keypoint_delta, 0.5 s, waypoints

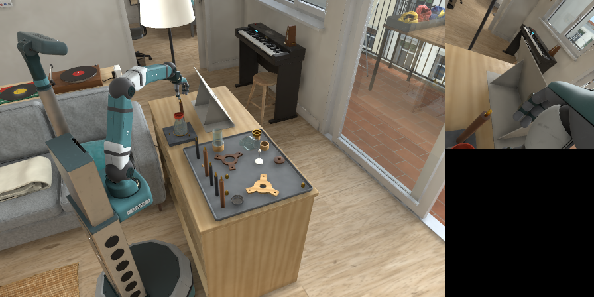R -259 828 1560, -1 100 3, 41 -3 91, 42, tips 15 18 124, 21 75 125, 4 75 125. Base. Camera 1094, -2 62 79, 100 4 0

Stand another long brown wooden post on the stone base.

R567501322493500507514502484t500499500i500501500m500499500 B500500500
